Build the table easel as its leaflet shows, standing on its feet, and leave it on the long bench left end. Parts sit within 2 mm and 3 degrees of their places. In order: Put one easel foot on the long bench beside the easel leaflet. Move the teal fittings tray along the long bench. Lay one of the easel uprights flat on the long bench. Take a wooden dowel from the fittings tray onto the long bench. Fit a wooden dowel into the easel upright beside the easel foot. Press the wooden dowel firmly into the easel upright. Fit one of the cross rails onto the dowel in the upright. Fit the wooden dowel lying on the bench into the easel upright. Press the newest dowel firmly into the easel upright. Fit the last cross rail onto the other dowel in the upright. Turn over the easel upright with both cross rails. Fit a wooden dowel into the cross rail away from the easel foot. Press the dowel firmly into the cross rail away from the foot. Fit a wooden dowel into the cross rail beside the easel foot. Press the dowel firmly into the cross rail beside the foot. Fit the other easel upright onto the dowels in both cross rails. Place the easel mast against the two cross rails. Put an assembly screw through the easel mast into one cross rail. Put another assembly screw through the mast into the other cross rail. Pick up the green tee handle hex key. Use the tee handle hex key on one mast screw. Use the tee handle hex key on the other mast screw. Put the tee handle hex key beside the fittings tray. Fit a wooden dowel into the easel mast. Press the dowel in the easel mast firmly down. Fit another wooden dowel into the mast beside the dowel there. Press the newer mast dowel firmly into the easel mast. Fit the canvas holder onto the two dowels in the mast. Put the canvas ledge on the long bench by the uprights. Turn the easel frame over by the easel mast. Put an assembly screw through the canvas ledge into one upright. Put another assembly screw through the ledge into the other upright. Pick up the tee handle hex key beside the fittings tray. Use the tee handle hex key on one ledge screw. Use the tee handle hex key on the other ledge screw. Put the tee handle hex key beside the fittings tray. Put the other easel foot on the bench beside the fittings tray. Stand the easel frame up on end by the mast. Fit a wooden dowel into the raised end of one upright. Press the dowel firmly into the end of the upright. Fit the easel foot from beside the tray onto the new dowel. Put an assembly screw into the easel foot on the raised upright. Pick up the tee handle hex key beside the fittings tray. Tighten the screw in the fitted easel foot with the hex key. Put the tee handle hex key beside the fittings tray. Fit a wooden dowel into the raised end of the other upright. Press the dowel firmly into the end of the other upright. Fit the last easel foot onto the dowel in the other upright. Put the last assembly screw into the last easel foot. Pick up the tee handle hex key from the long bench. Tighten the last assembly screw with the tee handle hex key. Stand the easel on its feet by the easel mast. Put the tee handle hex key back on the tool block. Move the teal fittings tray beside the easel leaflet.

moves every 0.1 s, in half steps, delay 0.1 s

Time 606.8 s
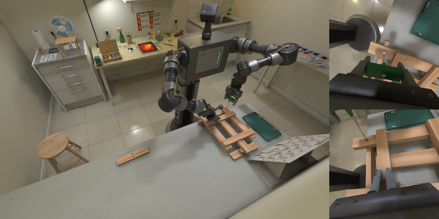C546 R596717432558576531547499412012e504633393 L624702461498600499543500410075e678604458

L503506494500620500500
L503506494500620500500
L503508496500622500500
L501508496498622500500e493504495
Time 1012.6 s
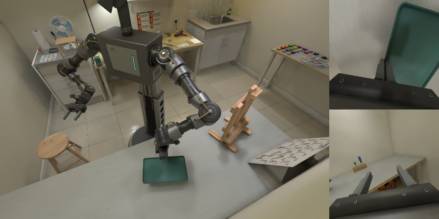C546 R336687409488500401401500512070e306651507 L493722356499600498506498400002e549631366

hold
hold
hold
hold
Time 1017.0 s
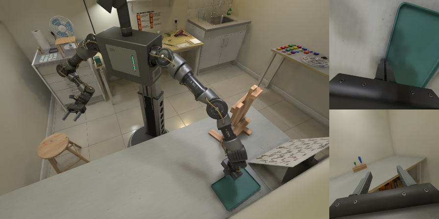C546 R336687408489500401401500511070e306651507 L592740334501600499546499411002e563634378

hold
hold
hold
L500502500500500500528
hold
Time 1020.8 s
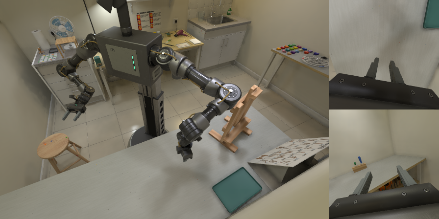C546 R336686408489500401401500511070e306651507 L523704348501600499522498402030e570614379

done
